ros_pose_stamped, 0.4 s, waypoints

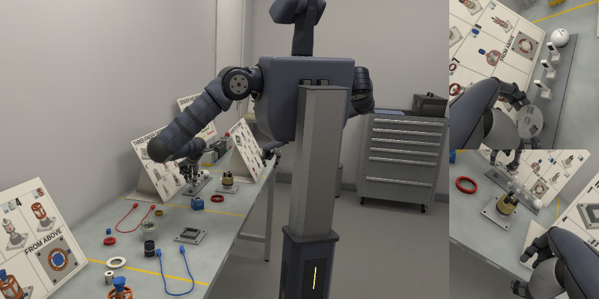R 432 -66 125, 1 0 -100, 53 85 0, 16, tips 15 25 124, 15 69 126, 7 43 74, -10 40 66, -21 39 60. L 448 311 63, 0 0 -100, -97 -25 0, 48, tips 15 -13 124, 24 -77 125, 6 -77 125, -10 -41 57, -21 -40 52. Base. Camera -1066 547 632, 93 -24 -26, -24 -97 2
right_pose: {position: {x: 0.4317, y: -0.0662, z: 0.1249}, orientation: {x: 0.274, y: 0.962, z: 0.002, w: 0.003}}
right_gripper: {position: 0.0161}
right_thumb: {thumb_x: 0.0148, thumb_y: 0.0249, thumb_z: 0.1243}
right_index: {index_x: 0.0153, index_y: 0.0686, index_z: 0.1257}
right_middle: {middle_x: 0.0066, middle_y: 0.0435, middle_z: 0.0740}
right_ring: {ring_x: -0.0098, ring_y: 0.0403, ring_z: 0.0661}
right_little: {little_x: -0.0215, little_y: 0.0392, little_z: 0.0597}
left_pose: {position: {x: 0.4485, y: 0.3109, z: 0.0631}, orientation: {x: -0.789, y: 0.614, z: 0.000, w: 0.001}}
left_gripper: {position: 0.0484}
left_thumb: {thumb_x: 0.0151, thumb_y: -0.0134, thumb_z: 0.1244}
left_index: {index_x: 0.0240, index_y: -0.0769, index_z: 0.1252}
left_middle: {middle_x: 0.0059, middle_y: -0.0767, middle_z: 0.1253}
left_ring: {ring_x: -0.0096, ring_y: -0.0407, ring_z: 0.0573}
left_little: {little_x: -0.0213, little_y: -0.0401, little_z: 0.0519}
base: {forward: 0.0000, left: 0.0000, turn_left: 0.000}

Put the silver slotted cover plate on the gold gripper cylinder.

right_pose: {position: {x: 0.4315, y: -0.0662, z: 0.1250}, orientation: {x: 0.274, y: 0.962, z: 0.002, w: 0.003}}
right_thumb: {thumb_x: 0.0150, thumb_y: 0.0255, thumb_z: 0.1246}
right_index: {index_x: 0.0151, index_y: 0.0680, index_z: 0.1252}
right_middle: {middle_x: 0.0066, middle_y: 0.0436, middle_z: 0.0742}
right_ring: {ring_x: -0.0098, ring_y: 0.0401, ring_z: 0.0660}
right_little: {little_x: -0.0210, little_y: 0.0392, little_z: 0.0591}
left_pose: {position: {x: 0.4398, y: 0.2467, z: 0.1031}, orientation: {x: -0.787, y: 0.617, z: 0.005, w: 0.005}}
left_gripper: {position: 0.0332}
left_thumb: {thumb_x: 0.0151, thumb_y: -0.0249, thumb_z: 0.1234}
left_index: {index_x: 0.0235, index_y: -0.0724, index_z: 0.1247}
left_middle: {middle_x: 0.0059, middle_y: -0.0715, middle_z: 0.1246}
left_ring: {ring_x: -0.0106, ring_y: -0.0415, ring_z: 0.0568}
left_little: {little_x: -0.0213, little_y: -0.0410, little_z: 0.0512}
